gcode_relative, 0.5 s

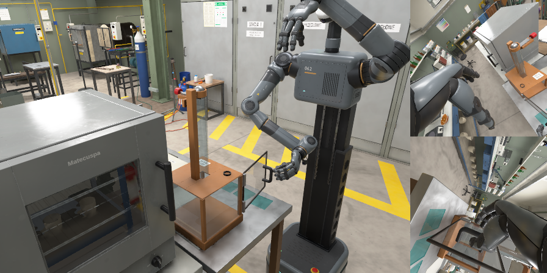R 441 -12 1009, 69 -62 -37, 67 74 1, 36, tips 17 21 123, 26 73 124, 6 73 124, -15 73 121. L 568 82 1595, 0 0 -100, -100 0 0, 96, tips 17 13 122, 29 -106 124, 6 -107 125, -18 -107 121. Camera 1485 592 1725, -64 -65 -41, -70 71 -3

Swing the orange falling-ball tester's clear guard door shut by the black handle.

T1 G91 G1 X11.0 Y-5.8 Z-11.7 A0.0 B0.0 C0.0 S30.9
T1 M100 (thumb) -0.1 5.0 0.0
T1 M100 (index) 0.2 -3.1 0.0
T1 M100 (middle) 0.0 -1.6 -0.2
T1 M100 (ring) 0.4 -4.5 0.0
T2 G91 G1 X0.0 Y0.1 Z0.0
